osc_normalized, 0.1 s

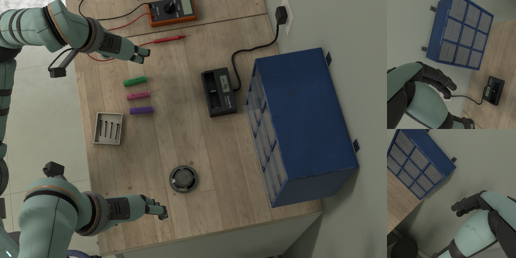R 441 15 484, 0 0 -100, 100 0 0, 81, tips 13 -10 103, 18 89 104, 3 89 105. L 475 362 408, 11 34 -93, -94 35 2, 47, tips 13 -9 105, 18 -69 106, 4 -68 105. Camera 501 -209 1427, 7 35 -93, 98 -19 0

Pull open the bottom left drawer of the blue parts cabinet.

[0.000, 0.000, 0.000, 0.000, 0.000, 0.000, -1.00, 0.000, 0.000, 0.000, 0.000, 0.000, 0.000, 0.000, 0.000, 0.000, 0.076, -0.044, -0.120, 0.120, -0.028, -0.119, 0.04, 0.000, 0.035, 0.000, 0.000, -0.040, 0.000, 0.000, -0.044, 0.000]
